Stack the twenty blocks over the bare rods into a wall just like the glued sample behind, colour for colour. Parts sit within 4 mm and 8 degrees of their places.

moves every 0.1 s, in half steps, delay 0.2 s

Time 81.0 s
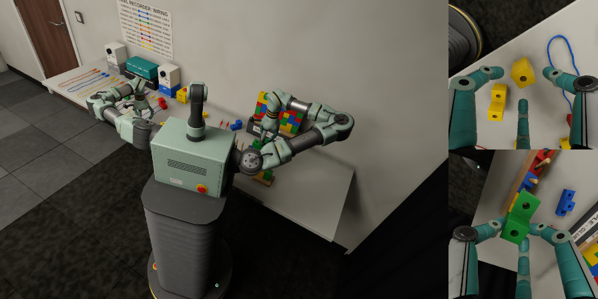C543 R572701491501600502552498586029t500463648i513508648m487509648e625638444 L399746569500600500413500550067t500542647i536479646m464479647e369681505

R501506497498502501500 L500512496500502500500t500492500i493504500m507504500
R502514499497502503500 L500526496t500488500i490506500m510506500
R500524500 L500536496t500488500i490506500m510506500
R500532500499502503500 L501534497t500488500i490506500m511506500
R499546498 L501522497t500494500i495503500m505503500
R501560497 Lt500496499i495503499m506503498
R500582496 Lt500494497i491505496m510505496
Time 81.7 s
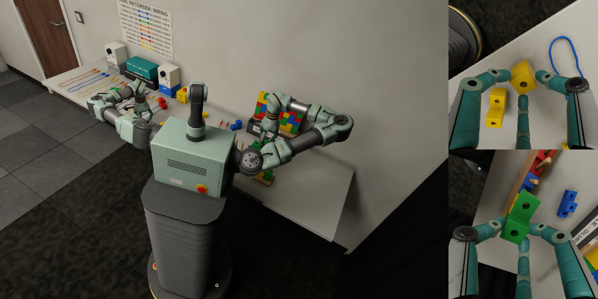C543 R572705492500600500553500585029t500463648i513508648m487509648e626641446 L399751569500600500414500551039t500526647i524486647m476486647e369684505

R501602497 Lt500491496i486507494m514508494
R501616497 L501498497m513507494
R501622497
R500612496
R500596496 Lm513505495
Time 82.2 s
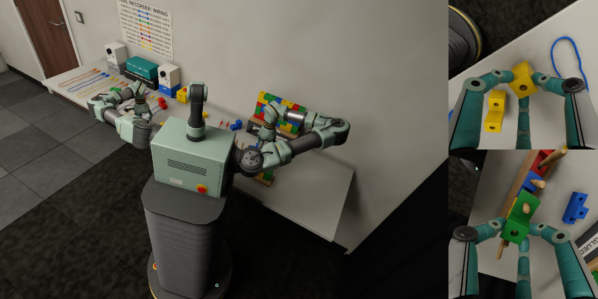C543 R572725492500600500553500585029t500463648i513508648m487509648e627651450 L399752568500600500414500551033t500523645i523488646m477489646e369684504

R500570496 Li487505495
R500546496
R501524497
R499510498
hold
